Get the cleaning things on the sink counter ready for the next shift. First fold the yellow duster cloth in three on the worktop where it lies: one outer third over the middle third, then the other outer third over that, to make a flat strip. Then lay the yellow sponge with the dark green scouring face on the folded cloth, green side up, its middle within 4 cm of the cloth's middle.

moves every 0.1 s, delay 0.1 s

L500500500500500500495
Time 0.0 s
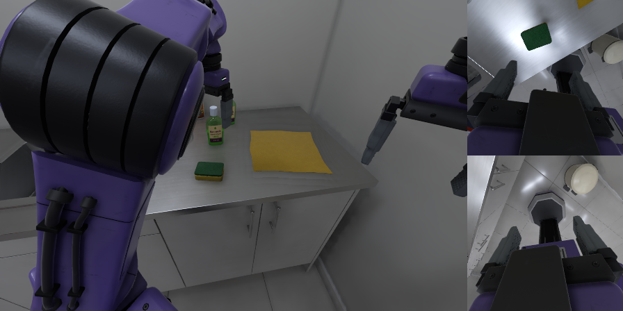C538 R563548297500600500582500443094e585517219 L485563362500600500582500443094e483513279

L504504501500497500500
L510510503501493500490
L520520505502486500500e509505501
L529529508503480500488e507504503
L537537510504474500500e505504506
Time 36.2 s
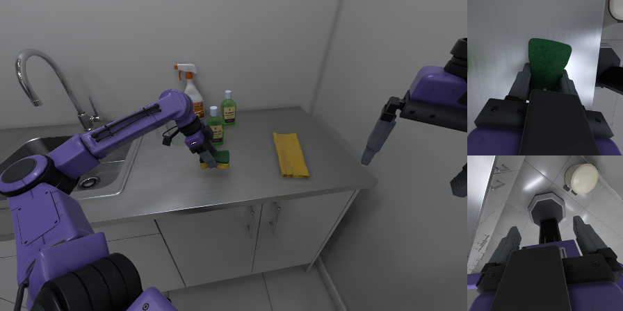C538 R563548297500600500582500443094e585517219 L491603373541591506514500401047e403569317

L560499523500466499500e539461522
L559502524501464499500e545463521
L559502523501463499500e553463520
L559502523501463499500e561463517
L559502522501463499500
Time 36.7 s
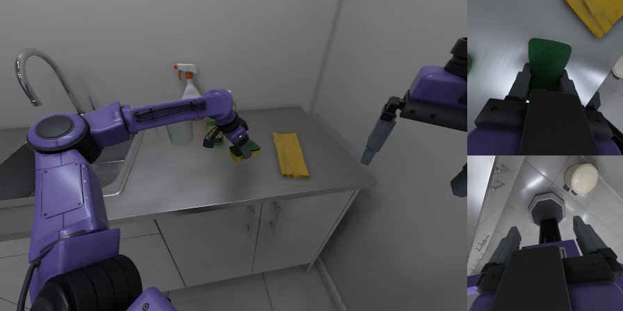C538 R563548297500600500582500443094e585517219 L517604383532591526564500423047e425551326

L558503523501463499500
L558503523502463499500
L558502523502463499500
L557502521502464500500e589501496
L555502520501467500500
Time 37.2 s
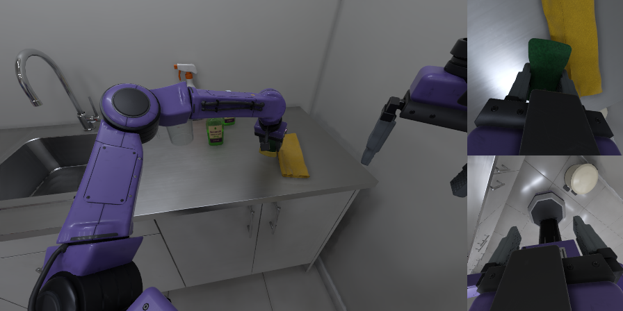C538 R563548297500600500582500443094e585517219 L543605393512591540595501469047e461542328

L551502518501470499500
L541502514501477499500
L530501509501483499500
L516501505
L507500503501496499500
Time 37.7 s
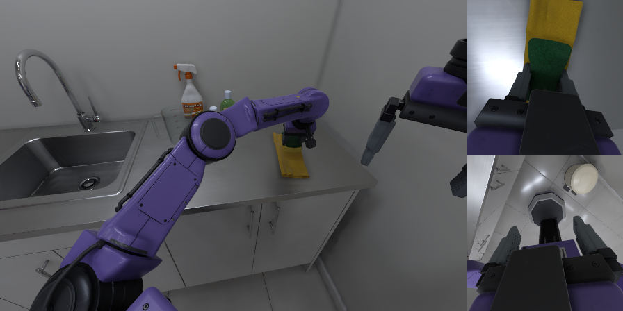C538 R563548297500600500582500443094e585517219 L557606398501591542600500497047e490554323

hold
L500500500501500500500
hold
hold
L499507501
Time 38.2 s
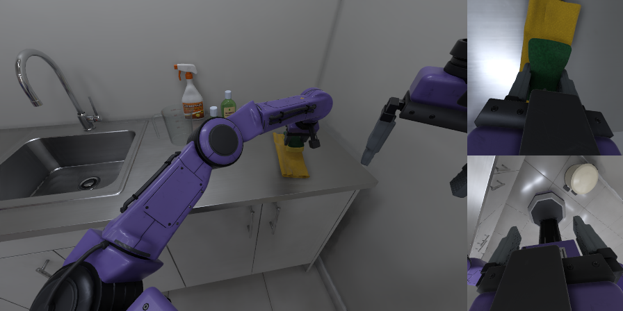C538 R563548297500600500582500443094e585517219 L557606398501590543600500498047e491555323

L499515501
L499524502500499500500
L499526501
L500522501
L500516500
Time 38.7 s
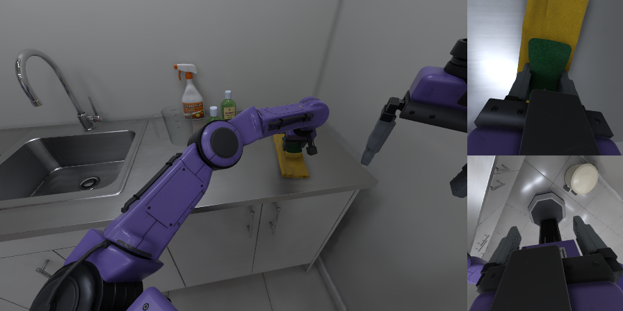C538 R563548297500600500582500443094e585517219 L557615399500590543600500499047e491557324

L500508500
hold
hold
hold
L500500500500500500519
hold
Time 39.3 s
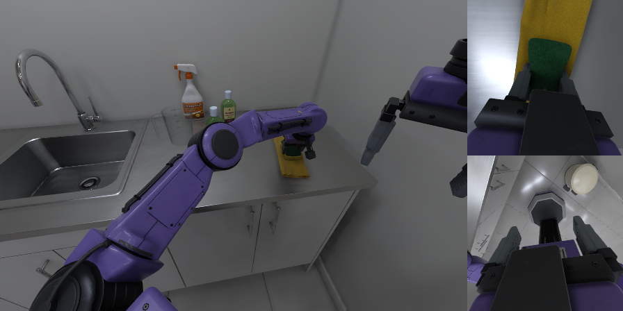C538 R563548297500600500582500443094e585517219 L557617399500590543600500499064e491558324

L500499500
hold
L500499500500500500522
L500499500
L500495499
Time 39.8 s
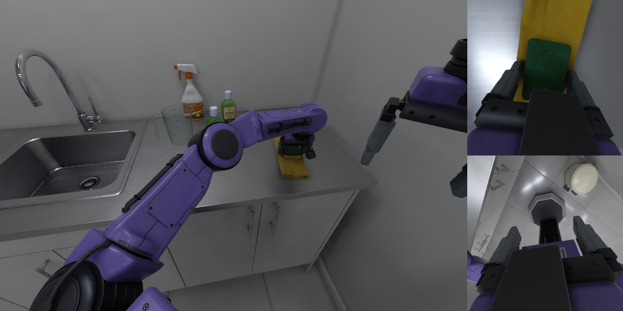C538 R563548297500600500582500443094e585517219 L557617399500590543600500499088e491558324

L500488497
L498477493
L496466488
L490461480e478467497
L482462472e466460497
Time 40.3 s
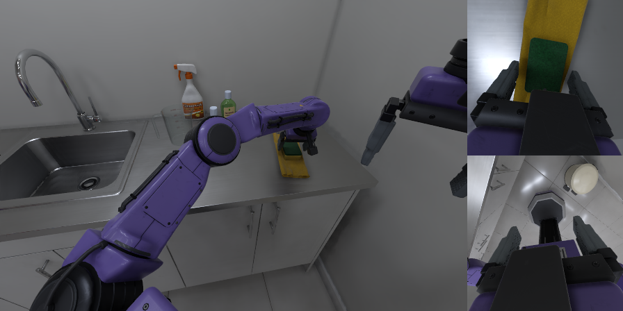C538 R563548297500600500582500443094e585517219 L556606395500590543600500499088e487550323

L474467465
L469470461
L468474461
L470476462e460470487
L475481468
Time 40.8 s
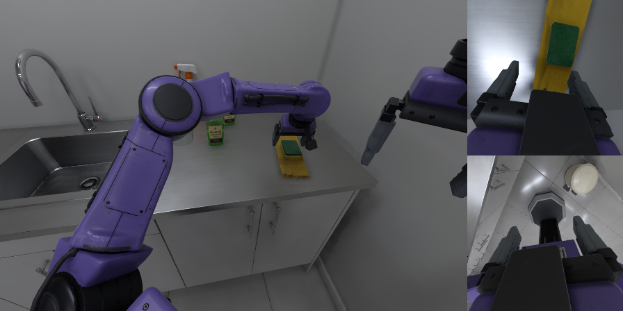C538 R563548297500600500582500443094e585517219 L545594381501590544600500499088e469531318

L481486476
L487491486
L494496493
hold
hold
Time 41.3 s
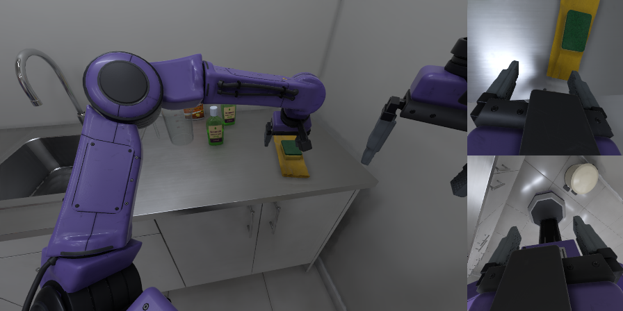C538 R563548297500600500582500443094e585517219 L539588372501590543600500499088e462527316

hold
L499500500
hold
hold
hold
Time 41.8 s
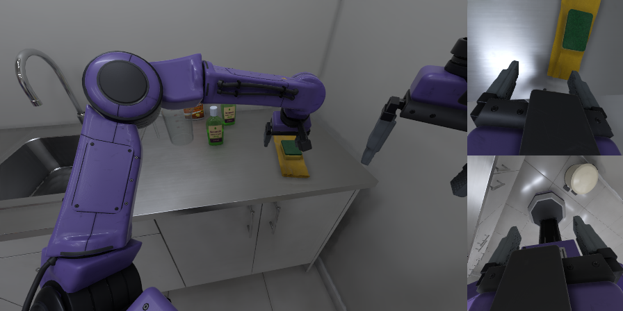C538 R563548297500600500582500443094e585517219 L538588372500590543600500499088e462527316

hold
hold
hold
hold
hold
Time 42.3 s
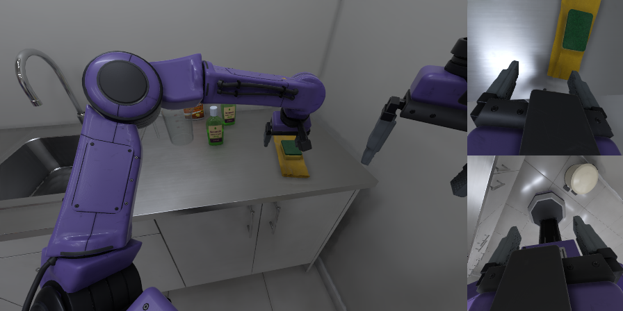C538 R563548297500600500582500443094e585517219 L538588372500590543600500499088e462527316

hold
hold
hold
hold
hold
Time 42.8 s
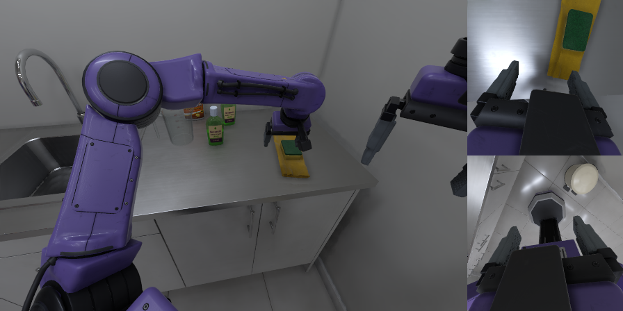C538 R563548297500600500582500443094e585517219 L538588372500590543600500499088e462527316

done
